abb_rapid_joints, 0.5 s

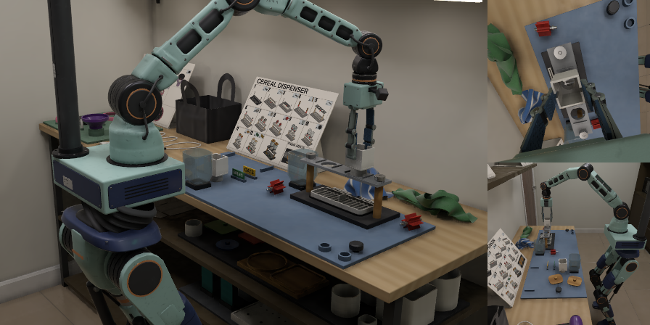R joints 13 44 -19 74 14 64 57, 572 -249 200, 0 0 -100, -100 1 0, 51. Torso joints 389. Base. Camera -706 -1271 669, 62 73 -30, 76 -64 1
MoveAbsJ [13.4,43.6,-18.7,74.4,14.3,64.0,57.1], vmax, fine, tool0;
g_MoveTo 51.0;
Set_torso [389.2];
Set_base [0.0,0.0,0.0];

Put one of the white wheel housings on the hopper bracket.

MoveAbsJ [13.5,43.9,-18.7,74.8,14.4,63.5,57.0], vmax, fine, tool0;
g_MoveTo 39.6;
Set_base [0.0,-0.1,0.0];
